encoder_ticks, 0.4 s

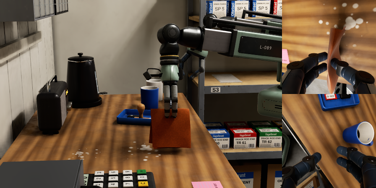R joints -31 100 90 10 -78 14, 536 175 1038, 24 34 -91, 91 24 33, 28, tips 0 -23 146, 12 22 147, -12 22 147. L joints 58 99 77 -14 -95 72, 271 629 1012, -17 18 -97, 64 -73 -24, 4, tips 0 11 146, 12 -10 148, -12 -9 148. Torso joints 663. Camera -524 1639 1365, 66 -72 -22, -74 -67 -1
1691,3185,90,2160,1164,2203,28,0,-23,146,12,22,147,-12,22,147,2705,3174,77,1892,964,2865,4,0,11,146,12,-10,148,-12,-9,148,663

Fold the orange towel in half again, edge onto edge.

1691,3185,90,2160,1164,2203,28,0,-23,146,12,22,147,-12,22,146,2728,3143,70,1723,1049,2880,0,0,-1,141,12,0,144,-12,1,144,663
